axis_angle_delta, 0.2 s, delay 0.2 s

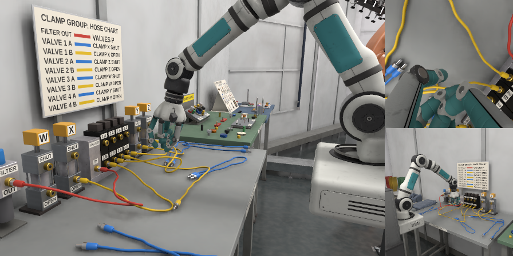R 624 7 128, 19 9 -98, 92 -38 14, 23, tips 0 -16 147, -20 7 93, 16 21 146, -10 13 146, 12 4 124. Base. Camera 159 806 393, 40 -89 -22, -91 -41 1

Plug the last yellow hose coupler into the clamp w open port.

position: -4.0 2.7 -0.1; rotation: 0.24 0.26 0.94 16.7; gripper: 2.3; thumb: 0.0 0.0 0.0; index: 0.0 0.0 0.0; middle: 0.0 0.0 0.0; ring: 0.0 0.0 0.0; little: 0.0 0.0 0.0
base: 0.0 0.0 0.0
